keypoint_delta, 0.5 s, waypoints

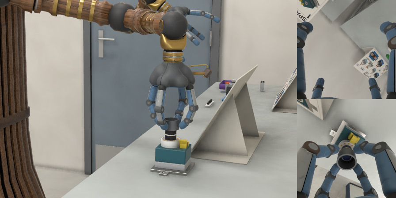R 73 347 1431, 0 100 0, -52 0 -85, 55, tips 0 -37 179, 37 0 179, 0 37 179, -37 0 179. L 216 153 2110, 76 64 -14, -62 77 15, 195, tips 0 110 179, 110 0 179, 0 -110 179, -110 0 179. Camera 1341, 0 19 98, 100 -2 0

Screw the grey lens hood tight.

R500500500453500499545500503t500507500i495500500m500494499r507500500 Lt500500500i500500500m500500500r500500500
